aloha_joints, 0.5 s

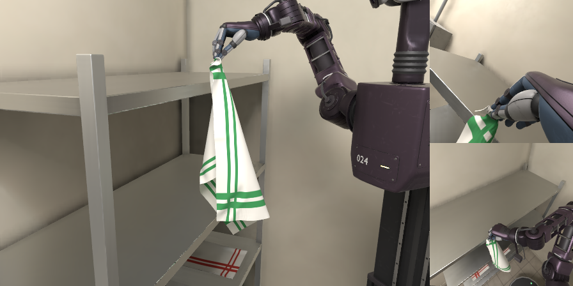R joints 23 132 18 135 84 -57 88, 389 -247 1562, 53 -1 -85, 79 -34 50, 0, tips 13 37 105, 18 46 107, 3 40 106, -10 38 102, -23 40 92. Torso joints 926. Camera 729 528 1552, -38 -89 -23, -92 39 1
[0.404, 2.312, 0.310, 2.355, 1.458, -1.001, 1.531, 0.00, 0.013, 0.037, 0.105, 0.018, 0.046, 0.107, 0.003, 0.040, 0.106, -0.010, 0.038, 0.102, -0.023, 0.040, 0.092, 0.926]

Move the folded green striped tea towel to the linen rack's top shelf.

[0.206, 2.315, 0.238, 2.227, 1.257, -1.017, 1.583, 0.00, 0.019, 0.080, 0.077, 0.015, 0.018, 0.092, 0.005, 0.027, 0.098, -0.010, 0.039, 0.102, -0.023, 0.040, 0.092, 0.926]
